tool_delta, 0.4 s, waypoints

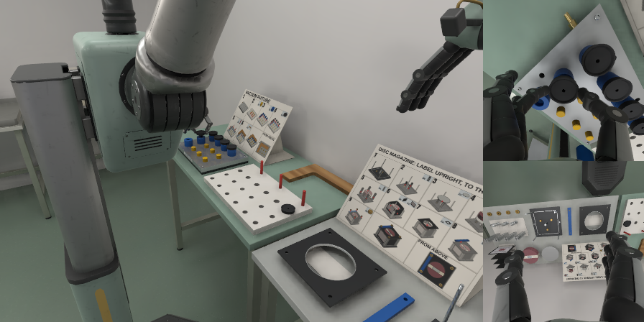R 312 122 401, 0 100 0, -50 0 87, 126, tips 0 -75 145, 23 74 147, 0 74 147, -23 74 147. L -209 545 1439, 0 100 0, 97 1 -26, 43, tips 0 31 144, 23 -77 145, 0 -29 146, -23 -77 145. Base. Camera 622, 0 45 89, 100 -1 0

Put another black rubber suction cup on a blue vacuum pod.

R500500500500500500500 L499500501500500500485t500484496i500500500m500522493r500500500 B500500500
